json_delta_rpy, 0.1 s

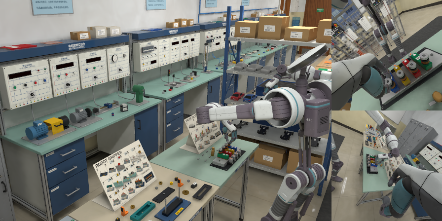R 598 -401 383, 0 0 -100, 17 99 0, 22, tips 24 29 133, 25 88 135, 9 54 92. L 558 65 113, 0 0 -100, 94 34 0, 11, tips 18 -42 152, 35 -78 155, 8 -68 153. Base. Camera -1105 1653 1169, 81 -49 -34, -52 -86 0

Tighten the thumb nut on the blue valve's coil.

{"left": {"position": {"x": -0.1, "y": -0.4, "z": -0.1}, "rotation": {"roll": 0.3, "pitch": -0.3, "yaw": -0.9}, "grip": 0.00}}
